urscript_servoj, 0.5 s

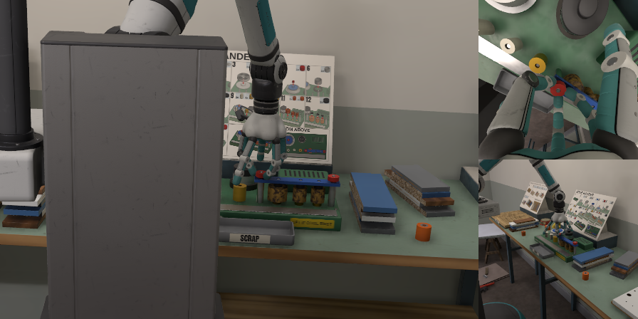R joints 35 41 107 0 32 79, 480 -293 78, 0 0 -100, -41 -91 0, 22, tips 0 -19 146, 99 -32 140, 11 15 145, -11 15 145, -98 -32 141. Torso joints 830. Base. Camera -1178 -19 646, 94 -12 -31, -11 -99 5
servoj([0.6116, 0.7148, 1.8638, 0.0019, 0.5605, 1.3841])
rq_move(220)
set_thumb([0.000, -0.019, 0.146])
set_index([0.099, -0.032, 0.140])
set_middle([0.011, 0.015, 0.145])
set_ring([-0.011, 0.015, 0.145])
set_little([-0.098, -0.032, 0.141])
set_torso([0.830])
set_base([0.000, 0.000, 0.0000])

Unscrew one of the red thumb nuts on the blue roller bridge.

servoj([0.6126, 0.7115, 1.8658, 0.0021, 0.5632, 0.3689])
rq_move(244)
set_thumb([0.000, -0.004, 0.137])
set_index([0.093, -0.030, 0.143])
set_middle([0.004, 0.004, 0.139])
set_ring([-0.004, 0.006, 0.139])
set_little([-0.092, -0.030, 0.145])
